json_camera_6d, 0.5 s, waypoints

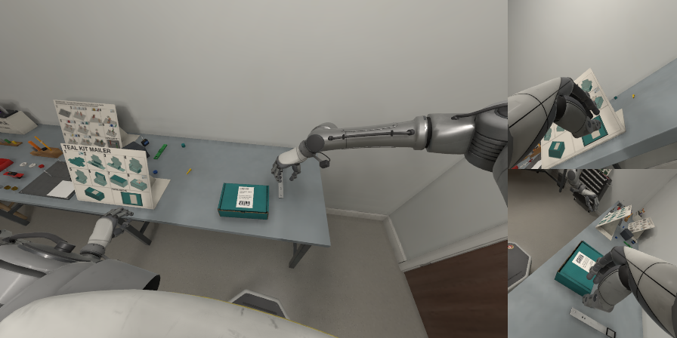R 131 38 705, 7 66 75, -99 -2 10, 31, tips 15 28 134, 25 74 136, 6 74 135, -11 75 132. L -526 205 723, -1 -6 100, 0 100 6, 9, tips 16 -38 134, 25 -63 136, 6 -63 135, -11 -64 132. Base. Head 14 49. Camera 792, 0 -66 -75
{"right": {"position": [0.131, 0.038, 0.705], "rotation": [-0.078, 0.752, -0.654, -0.995, -0.016, 0.100], "gripper": 0.031, "thumb": [0.015, 0.028, 0.134], "index": [0.025, 0.074, 0.136], "middle": [0.006, 0.074, 0.135], "ring": [-0.011, 0.075, 0.132]}, "left": {"position": [-0.526, 0.205, 0.723], "rotation": [1.000, -0.003, 0.007, 0.002, 0.998, 0.061], "gripper": 0.009, "thumb": [0.016, -0.038, 0.134], "index": [0.025, -0.063, 0.136], "middle": [0.006, -0.063, 0.135], "ring": [-0.011, -0.064, 0.132]}, "base": [0.000, 0.000, 0.000], "head": [0.248, 0.849]}

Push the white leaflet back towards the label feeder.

{"right": {"position": [0.157, 0.028, 0.678], "rotation": [-0.077, 0.750, -0.657, -0.995, -0.014, 0.101], "gripper": 0.046, "thumb": [0.013, 0.019, 0.134], "index": [0.025, 0.082, 0.136], "middle": [0.006, 0.083, 0.135], "ring": [-0.011, 0.084, 0.132]}, "left": {"position": [-0.515, 0.198, 0.679], "rotation": [1.000, 0.022, -0.013, -0.021, 0.998, 0.065], "gripper": 0.017, "thumb": [0.016, -0.034, 0.134], "index": [0.025, -0.067, 0.136], "middle": [0.006, -0.067, 0.135], "ring": [-0.011, -0.068, 0.132]}, "base": [0.000, 0.000, 0.000], "head": [0.249, 0.849]}
